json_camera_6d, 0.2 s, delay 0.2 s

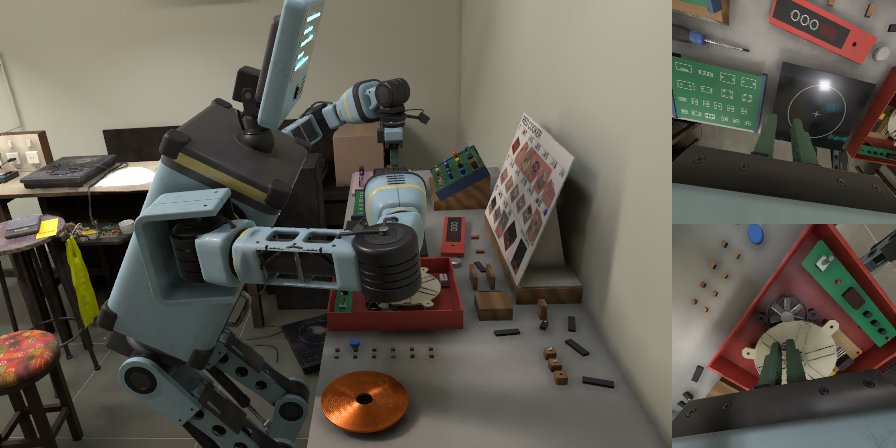R 124 113 1186, 7 92 39, -75 -21 62, 8. L 163 -154 1537, 7 92 39, -9 40 -91, 21. Base. Camera 673, -7 -92 -39
{"right": {"position": [0.124, 0.113, 1.186], "rotation": [-0.654, 0.337, -0.677, -0.754, -0.212, 0.622], "gripper": 0.008}, "left": {"position": [0.163, -0.154, 1.537], "rotation": [0.994, -0.029, -0.108, -0.088, 0.397, -0.913], "gripper": 0.021}, "base": [0.000, 0.000, 0.000]}

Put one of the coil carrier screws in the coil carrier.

{"right": {"position": [0.073, 0.102, 1.234], "rotation": [-0.228, 0.399, -0.888, -0.972, -0.036, 0.233], "gripper": 0.000}, "left": {"position": [0.163, -0.153, 1.538], "rotation": [0.994, -0.028, -0.108, -0.088, 0.397, -0.914], "gripper": 0.021}, "base": [0.000, 0.000, 0.000]}
